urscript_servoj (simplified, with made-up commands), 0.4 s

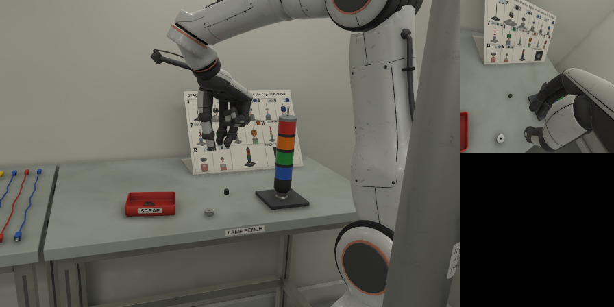R joints -5 6 98 -62 82 63, 608 -78 205, 0 0 -100, 35 -94 0, 32, tips 21 40 177, 34 93 178, 9 93 178, -14 57 94, -30 56 85. Torso joints 389. Camera -215 487 461, 77 -57 -28, -58 -81 4
servoj([-0.0832, 0.1017, 1.7137, -1.0839, 1.4374, 1.0929])
rq_move(196)
set_thumb([0.021, 0.040, 0.177])
set_index([0.034, 0.093, 0.178])
set_middle([0.009, 0.093, 0.178])
set_ring([-0.014, 0.057, 0.094])
set_little([-0.030, 0.056, 0.085])
set_torso([0.389])

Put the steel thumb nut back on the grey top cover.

servoj([-0.1160, 0.1807, 1.8568, -1.0762, 1.2457, 1.3431])
set_thumb([0.022, 0.040, 0.177])
set_ring([-0.014, 0.057, 0.093])
set_little([-0.030, 0.056, 0.084])
